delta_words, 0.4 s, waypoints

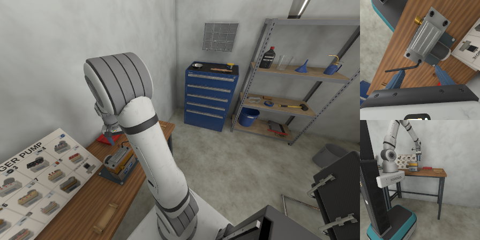R -330 527 440, -1 100 0, -95 -1 -30, 80. Base. Head -51 40. Camera 1496, 0 64 76, 100 0 0

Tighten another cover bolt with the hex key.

R right 14 down 3 near 40 cw 10 open 1 B500500500
